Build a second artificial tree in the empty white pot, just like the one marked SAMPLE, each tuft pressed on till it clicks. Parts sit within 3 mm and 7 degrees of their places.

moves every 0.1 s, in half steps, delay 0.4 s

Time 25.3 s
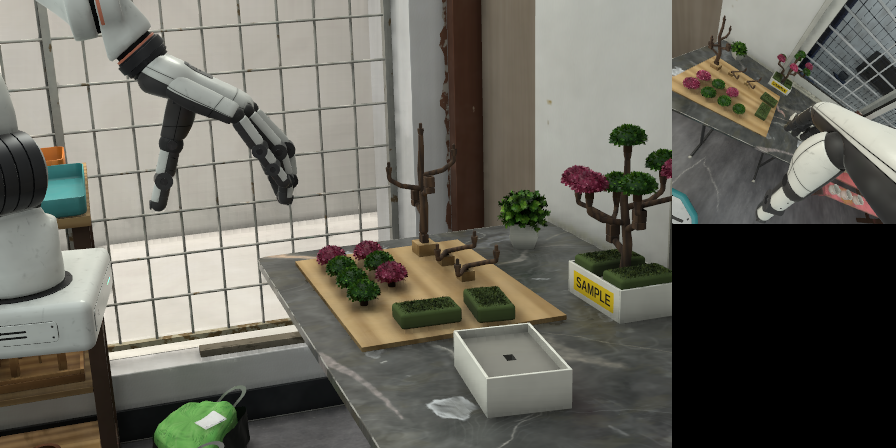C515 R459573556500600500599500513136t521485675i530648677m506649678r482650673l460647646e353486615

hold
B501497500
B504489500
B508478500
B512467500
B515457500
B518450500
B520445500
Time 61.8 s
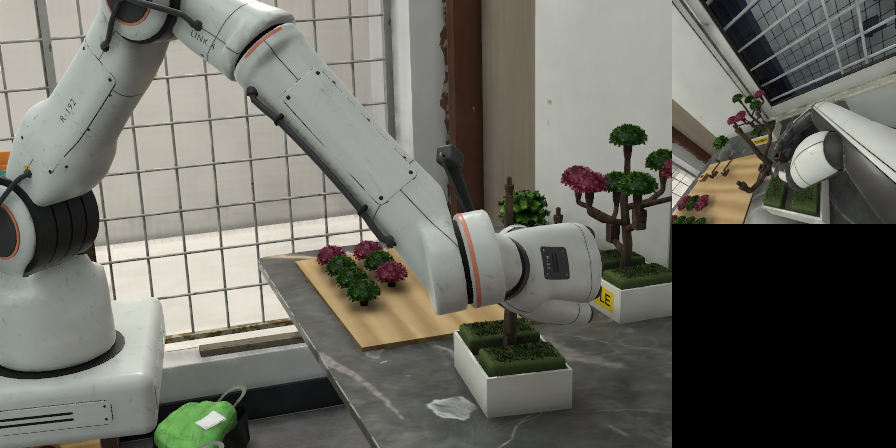C515 R551592519489544589599501511011t521549676i533580678m508581678r486561579l469560572e456506499

R498512501
R498506501
R498502501t502511497i499494498m500495498
Rt500504499i500498499m500498499
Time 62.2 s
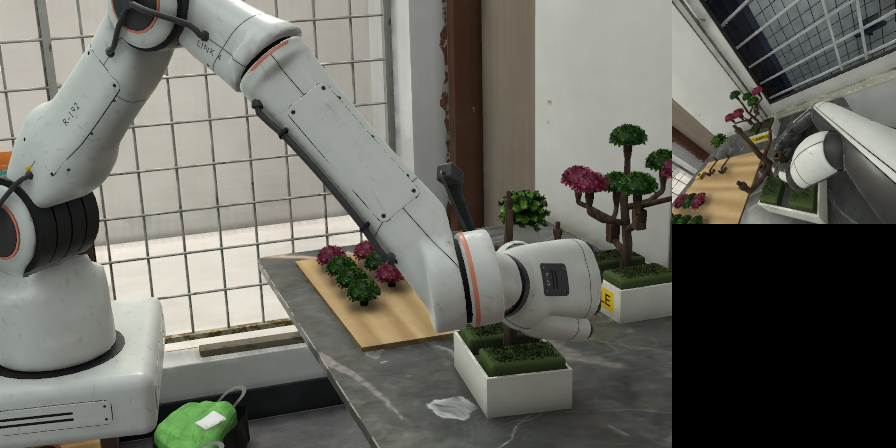C515 R551598519489544589599501512011t521549676i533580678m508581678r486561579l469560572e458508498

Rt500499500i500501500m500501500
Rt500499500i500501500
Rt500498500i500502500m500502500
Rt500498500i500502500m500503500
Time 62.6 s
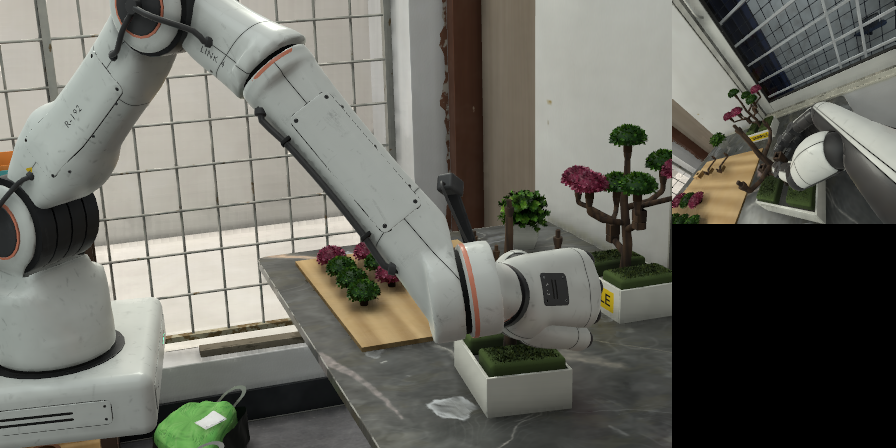C515 R551599519489544589599501511011t522548676i534581678m509581678r486561579l469560572e458509498

Rt500495500i500507500m500507500r500499502l500499502
Rt500494500i500509500m500508500
Rt500497500r500497508l501497507
Rt500499500r500498506l502496506
R497498499m500501500l501498507
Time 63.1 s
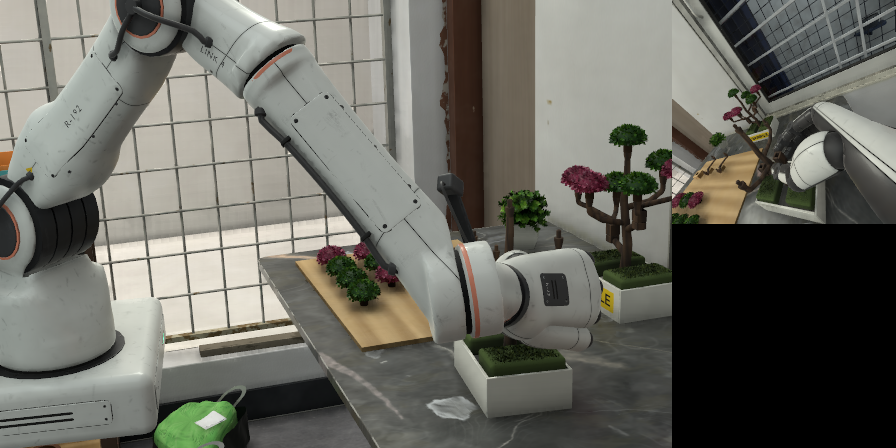C515 R551599519489544589599501511018t522545677i534584678m509585678r486561579l469560572e458509498

R499490485r500500503l501500505
R502482470
R505476459r500500503l501500503
R509470461497498499500r500500503
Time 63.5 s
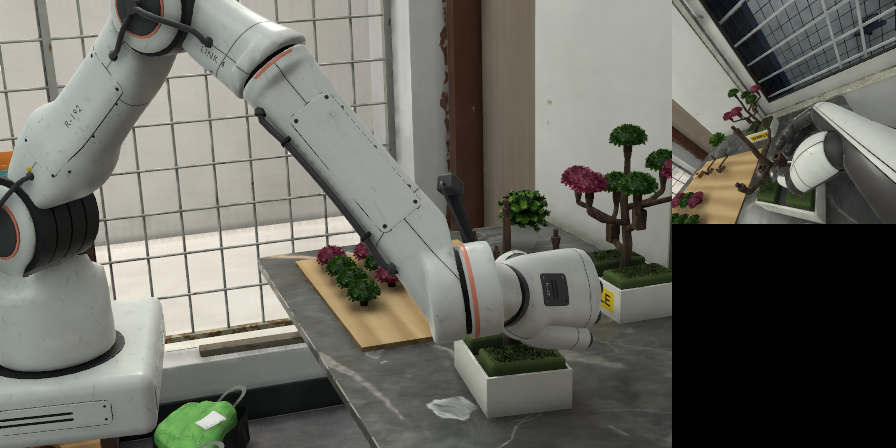C515 R551599519489544589599501511030t521541677i534592678m509592678r486558587l470555579e458509498

R519456476487494498500r500500503l500500501
R531444499480490497500t500503500i500497500m500498500r500499503
R536442528474486494500t500505500i500495500m500496500
R539444551469484494500t500501500i500499500m501500500
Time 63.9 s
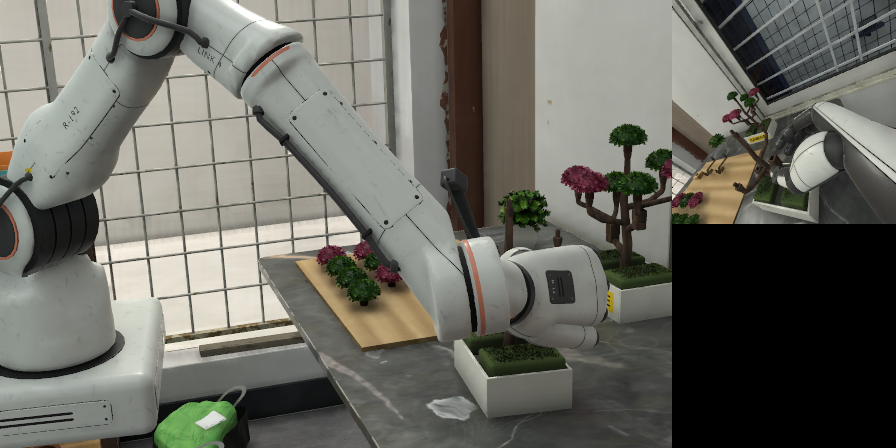C515 R552596512489544589599501511030t521541677i534592678m509592678r486558591l470556584e458510495

R539442568467484490500t500505498i499498499m500498499r500500499l500500499
R534448575469484489500t500502500i500499500m500498500r500501500l501500500
R528452585468484488500t500504500i500497500m500498500r500500499l500500499
R517462591468484488500t500508498i500495499m500497499r500501496l500501497
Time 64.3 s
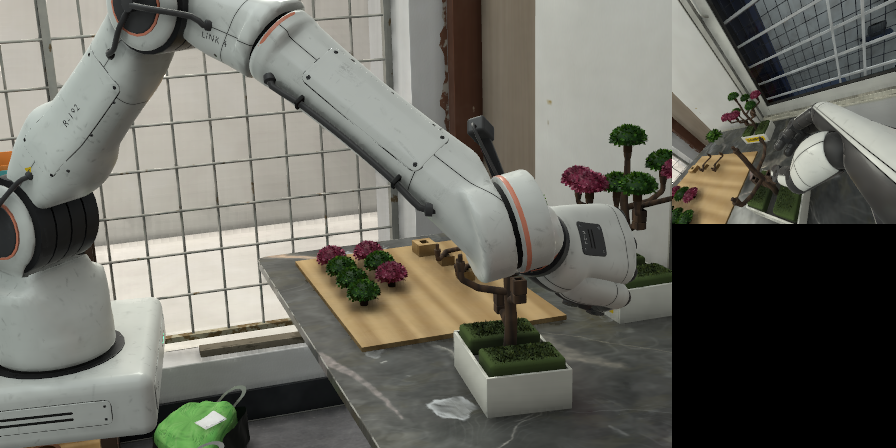C515 R559585513483558580598501520023t522544677i534589678m509589678r486557594l470556585e458506501

R509470600470484487500t500499500i500499500m500499500r500500501l500500501
R503482606472484486500i500502501m500500501r500500502l500499502
R493494609474486487500
R484504609477486487500i500501500
